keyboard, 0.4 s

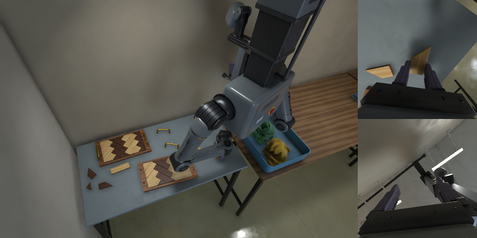R 371 748 1132, -21 -98 4, -69 12 -72, 94. L 312 1258 800, 0 100 1, 61 0 -79, 38. Camera 1305, 3 75 66, 100 -4 0

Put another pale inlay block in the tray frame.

L> a79 r7 w7 q6 x3
